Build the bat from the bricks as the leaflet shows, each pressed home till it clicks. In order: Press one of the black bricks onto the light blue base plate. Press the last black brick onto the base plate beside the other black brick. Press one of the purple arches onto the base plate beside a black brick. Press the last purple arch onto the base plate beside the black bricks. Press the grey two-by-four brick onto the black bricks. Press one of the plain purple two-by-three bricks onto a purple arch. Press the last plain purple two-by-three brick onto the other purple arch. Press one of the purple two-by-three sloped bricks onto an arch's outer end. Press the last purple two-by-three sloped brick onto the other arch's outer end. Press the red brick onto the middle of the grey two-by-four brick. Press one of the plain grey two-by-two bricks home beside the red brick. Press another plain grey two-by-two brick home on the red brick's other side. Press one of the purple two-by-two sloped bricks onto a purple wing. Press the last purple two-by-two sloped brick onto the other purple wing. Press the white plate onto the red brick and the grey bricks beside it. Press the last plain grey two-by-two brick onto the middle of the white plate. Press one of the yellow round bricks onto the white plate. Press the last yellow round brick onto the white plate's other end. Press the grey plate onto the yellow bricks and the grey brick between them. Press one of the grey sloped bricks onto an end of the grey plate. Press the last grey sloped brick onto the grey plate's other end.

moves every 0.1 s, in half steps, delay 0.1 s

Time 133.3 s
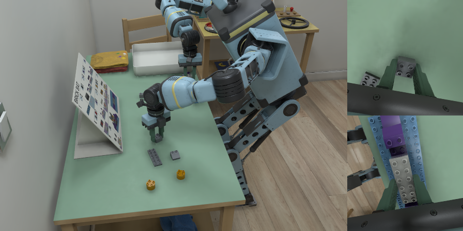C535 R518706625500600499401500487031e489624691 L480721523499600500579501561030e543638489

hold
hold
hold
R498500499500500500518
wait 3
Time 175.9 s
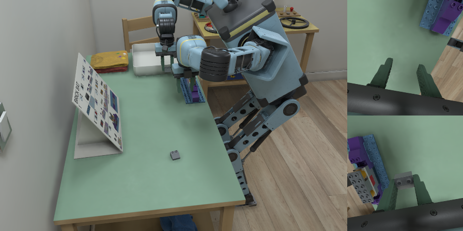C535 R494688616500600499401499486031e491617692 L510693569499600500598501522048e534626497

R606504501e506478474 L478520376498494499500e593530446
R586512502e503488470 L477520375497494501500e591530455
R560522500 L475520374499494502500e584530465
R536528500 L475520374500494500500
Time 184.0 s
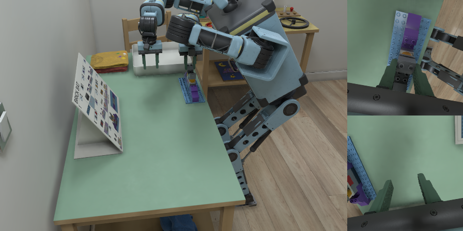C535 R471686617500600499401500487049e490621691 L519696633499600499599501513030e505617562

L500504500
L500504500
hold
L500504500
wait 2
L502502501500502500500
L502500501
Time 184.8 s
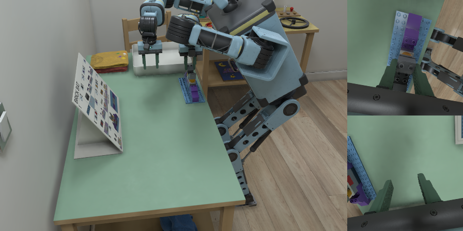C535 R471686617500600499401500487049e490621691 L519696633499600500599501514030e505617561

hold
L502502501
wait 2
L500506500
L500512500
L500516500
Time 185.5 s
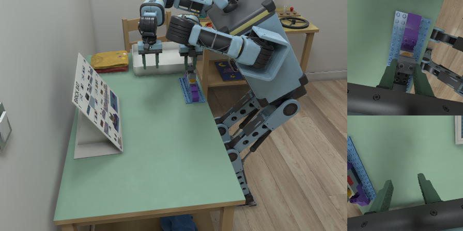C535 R471686617500600499401500487049e490621691 L519697633499600500599501513030e505618562

L500520500
L501520498
hold
L501512498
L501504498
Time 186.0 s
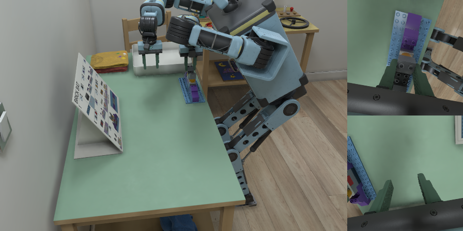C535 R471686617500600499401500487049e490621691 L519697633499600500599501513030e504618562

L501502498
R500498500
hold
L500502500
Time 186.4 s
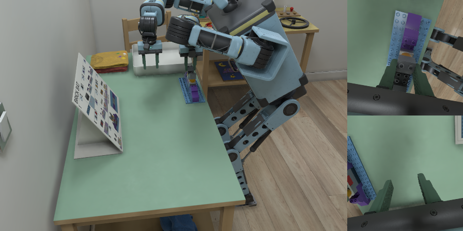C535 R471686617500600499401500487049e490621691 L519697633499600500599501513030e504618562

L500502500500500500518
hold
hold
hold
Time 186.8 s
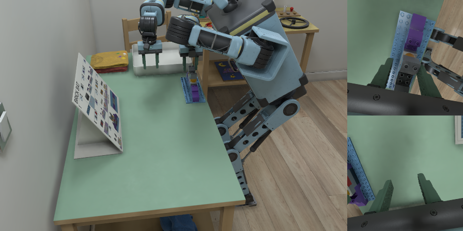C535 R471686617500600499401500487049e490621691 L519697633499600500599501513048e504618562

L500498500
L500476500
L500454496
L499452479
L501460458
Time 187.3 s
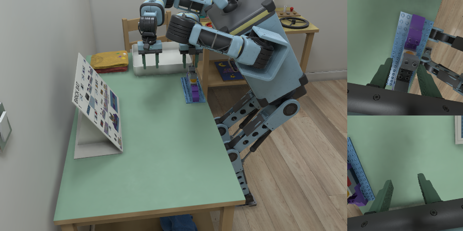C535 R471686617500600499401500487049e490621691 L519692633499600500599501513048e505616560

L500462427e518474422
L500460400e529474392
L500460386e537486378
L498462386e547492376
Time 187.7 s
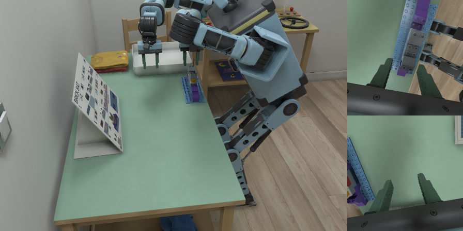C535 R471686617500600499401500487049e490621691 L519683618499600500599501513048e509610544

L497464396e553496388
L499468411e553500406
L500478436
L500486460
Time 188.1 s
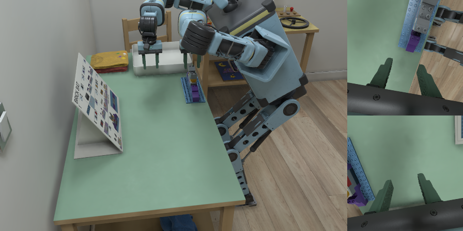C535 R471686617500600499401500487049e490621691 L519676596499600501599501513048e520610519

L497494483
L498498495498500499500
hold
hold
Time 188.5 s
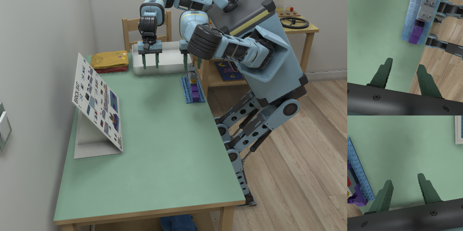C535 R471686617500600499401500487049e490621691 L519674591499600500599501513048e524610514

hold
hold
hold
hold
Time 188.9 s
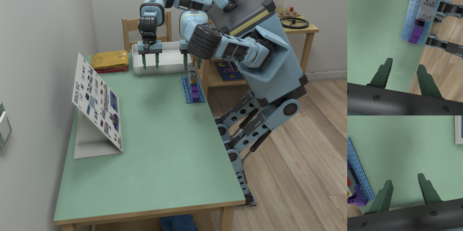C535 R471686617500600499401500487049e490621691 L519674591499600500599501513048e524610514

hold
hold
hold
hold
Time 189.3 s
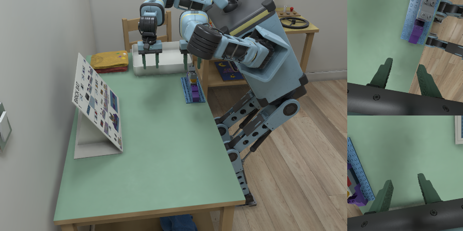C535 R471686617500600499401500487049e490621691 L519674591499600500599501513048e524610514

done
